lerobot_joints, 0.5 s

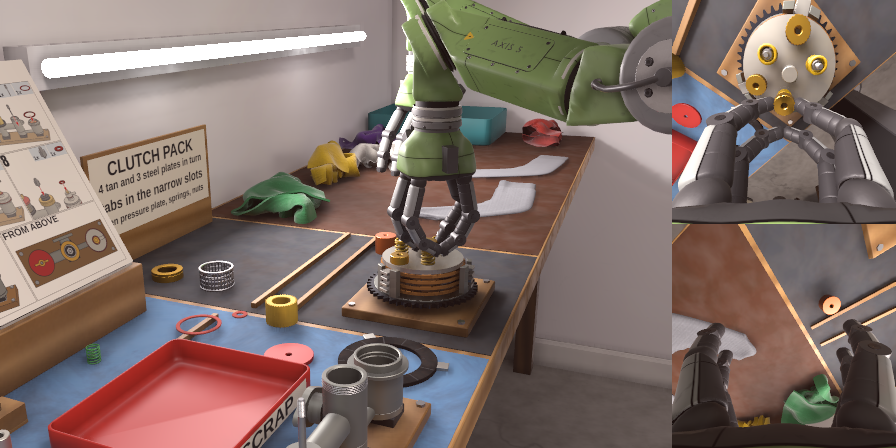R joints 22 -30 78 63 123 144 49, 415 -336 141, 0 0 -100, 63 78 0, 126, tips 18 -74 147, 18 74 146, -18 74 146, -18 -74 147. L joints -38 -42 89 52 44 -124 112, 351 -14 102, 0 0 -100, -86 -52 1, 17, tips 18 17 146, 18 -17 146, -18 -6 142, -18 6 142. Torso joints 782. Base. Camera 247 833 391, 25 -92 -29, -96 -26 -1
{"right_j1.pos": 22.5, "right_j2.pos": -30.3, "right_j3.pos": 78.0, "right_j4.pos": 63.5, "right_j5.pos": 122.8, "right_j6.pos": 144.3, "right_j7.pos": 49.3, "right_grip.pos": 100, "right_thumb_x.pos": 18.0, "right_thumb_y.pos": -74.5, "right_thumb_z.pos": 146.9, "right_index_x.pos": 18.4, "right_index_y.pos": 74.2, "right_index_z.pos": 146.3, "right_middle_x.pos": -18.4, "right_middle_y.pos": 73.8, "right_middle_z.pos": 146.4, "right_ring_x.pos": -18.4, "right_ring_y.pos": -74.0, "right_ring_z.pos": 146.7, "left_j1.pos": -37.7, "left_j2.pos": -41.9, "left_j3.pos": 89.4, "left_j4.pos": 52.5, "left_j5.pos": 43.8, "left_j6.pos": -124.4, "left_j7.pos": 112.4, "left_grip.pos": 14, "left_thumb_x.pos": 18.3, "left_thumb_y.pos": 16.6, "left_thumb_z.pos": 146.1, "left_index_x.pos": 18.4, "left_index_y.pos": -16.8, "left_index_z.pos": 145.8, "left_middle_x.pos": -18.4, "left_middle_y.pos": -5.6, "left_middle_z.pos": 142.1, "left_ring_x.pos": -18.4, "left_ring_y.pos": 5.8, "left_ring_z.pos": 142.0, "t1.pos": 782.3, "forward.pos": 0.0, "left.pos": 0.0, "turn_left.pos": 0.0}

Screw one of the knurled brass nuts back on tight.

{"right_j1.pos": 22.5, "right_j2.pos": -30.3, "right_j3.pos": 78.0, "right_j4.pos": 63.5, "right_j5.pos": 122.9, "right_j6.pos": 144.3, "right_j7.pos": 49.3, "right_grip.pos": 100, "right_thumb_x.pos": 18.0, "right_thumb_y.pos": -74.4, "right_thumb_z.pos": 146.9, "right_index_x.pos": 18.4, "right_index_y.pos": 74.1, "right_index_z.pos": 146.4, "right_middle_x.pos": -18.4, "right_middle_y.pos": 73.1, "right_middle_z.pos": 147.0, "right_ring_x.pos": -18.4, "right_ring_y.pos": -73.8, "right_ring_z.pos": 146.9, "left_j1.pos": -36.1, "left_j2.pos": -33.8, "left_j3.pos": 80.2, "left_j4.pos": 56.9, "left_j5.pos": 47.0, "left_j6.pos": -130.0, "left_j7.pos": 50.2, "left_grip.pos": 2, "left_thumb_x.pos": 18.2, "left_thumb_y.pos": 0.5, "left_thumb_z.pos": 139.6, "left_index_x.pos": 18.4, "left_index_y.pos": 4.6, "left_index_z.pos": 136.6, "left_middle_x.pos": -18.4, "left_middle_y.pos": 4.7, "left_middle_z.pos": 136.8, "left_ring_x.pos": -18.4, "left_ring_y.pos": -4.4, "left_ring_z.pos": 136.7, "t1.pos": 782.4, "forward.pos": 0.1, "left.pos": 0.0, "turn_left.pos": 0.0}
